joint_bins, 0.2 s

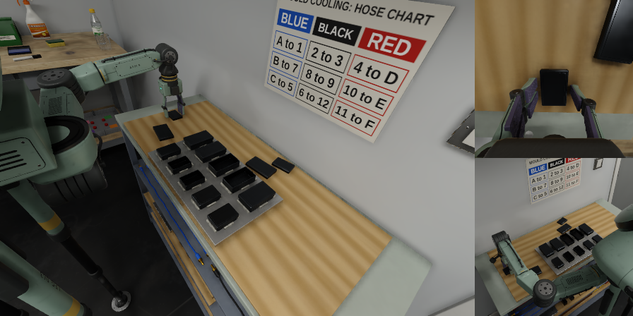R joints -88 96 83 88 -96 -97 88, 633 386 880, 0 1 -100, -100 -2 0, 59. Torso joints 613. Base. Camera 280 -469 1392, 51 57 -65, 78 -62 7

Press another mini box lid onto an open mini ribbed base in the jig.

128 128 128 128 128 128 128 81 128 128 128 128
